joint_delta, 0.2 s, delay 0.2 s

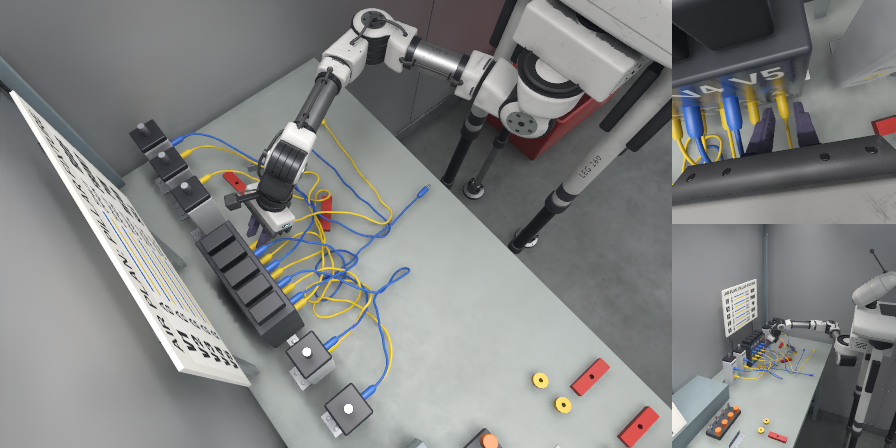R joints 74 93 -86 102 78 -68 33, 818 -200 962, 50 -2 -87, -3 -100 0, 25. Torso joints 633. Base. Camera 885 192 1846, -23 -32 -92, -76 64 -3

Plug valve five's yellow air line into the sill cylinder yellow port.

R606551535623503447658500 B500500500
